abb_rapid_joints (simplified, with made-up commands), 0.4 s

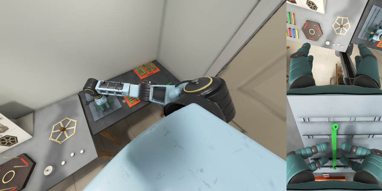R joints 42 12 -49 69 37 -92 52, 521 -96 812, 0 0 -100, 97 -25 0, 26, tips 19 -21 109, 19 21 109, -19 21 109, -19 -21 108. L joints 97 40 -70 76 -90 115 -53, 533 250 1180, 0 0 -100, 0 -100 0, 112, tips 19 66 131, 19 -66 131, -19 -66 131, -19 66 131. Torso joints 745. Base. Head -47 57. Camera 103 -50 1432, 38 -40 -84, -73 -69 0
T_ROB_R: MoveAbsJ [42.1,11.6,-48.8,68.7,36.9,-92.2,52.1], v10, fine, tool0;
T_ROB_R: g_MoveTo 25.9;
T_ROB_R: Set_thumb [18.6,-21.0,108.5];
T_ROB_R: Set_index [18.6,21.1,109.1];
T_ROB_R: Set_middle [-18.6,20.8,108.9];
T_ROB_R: Set_ring [-18.6,-21.1,108.4];
T_ROB_L: MoveAbsJ [97.4,40.2,-70.1,76.4,-90.2,115.2,-52.9], v10, fine, tool0;
T_ROB_L: g_MoveTo 111.7;
T_ROB_L: Set_thumb [18.6,66.1,131.0];
T_ROB_L: Set_index [18.6,-66.1,131.0];
T_ROB_L: Set_middle [-18.6,-66.1,131.0];
T_ROB_L: Set_ring [-18.6,66.1,131.0];
Set_torso [745.2];
Set_base [0.0,0.0,0.0];
Set_head [-46.7,56.5];

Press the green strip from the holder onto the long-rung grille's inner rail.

T_ROB_R: MoveAbsJ [38.4,15.9,-53.3,79.5,27.9,-86.9,59.5], v150, fine, tool0;
T_ROB_R: Set_thumb [18.6,-21.5,108.5];
T_ROB_R: Set_index [18.6,21.7,108.9];
T_ROB_R: Set_middle [-18.6,21.1,108.8];
T_ROB_R: Set_ring [-18.6,-21.2,109.4];
Set_head [-46.6,56.5];
